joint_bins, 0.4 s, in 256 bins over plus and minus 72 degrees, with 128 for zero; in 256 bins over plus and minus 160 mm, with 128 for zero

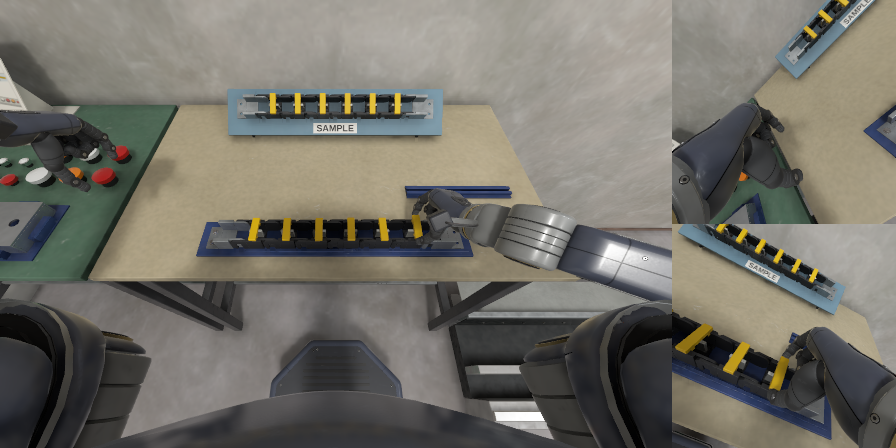R joints 79 88 -106 137 40 -51 79, 385 -175 912, 9 26 -96, 100 0 9, 34, tips 15 13 125, 15 78 125, 7 45 62, -10 42 56, -22 42 51. L joints 86 75 -54 97 81 -90 -6, 432 438 1033, 0 0 -100, -99 17 0, 43, tips 16 -7 124, 14 -87 125, 6 -44 74, -10 -40 66, -21 -39 59. Torso joints 526. Base. Head 0 58. Camera 101 1 1373, 53 0 -85, 0 -100 0

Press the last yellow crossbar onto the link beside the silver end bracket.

127 125 126 128 124 126 130 50 128 128 128 128 128 128 128 128 128 128 128 128 128 128 128 128 128 128 128 128 128 128 115 128 128 128 128 128 128 128 128 128 128 128 128 128 128 128 128 128 128 128 128 128
